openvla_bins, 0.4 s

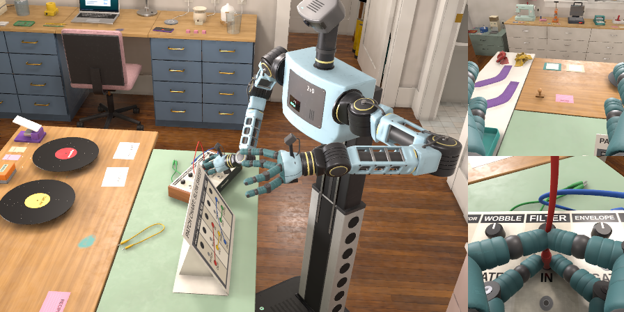R -132 45 2301, -81 16 56, 44 -45 78, 0, tips 19 -4 109, 19 7 110, -19 11 129, -19 -10 128. L 34 40 1310, -99 14 2, -6 -55 84, 112, tips 19 66 131, 19 -66 131, -19 -66 131, -19 66 131. Base. Camera 1374, 2 -84 -54

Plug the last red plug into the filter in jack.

128 128 128 128 128 128 71 128 97 134 128 160 137 128 150 109 128 105 107 128 128 128 128 128 128 255 128 128 128 128 128 128 128 128 128 128 128 128 128 128 128
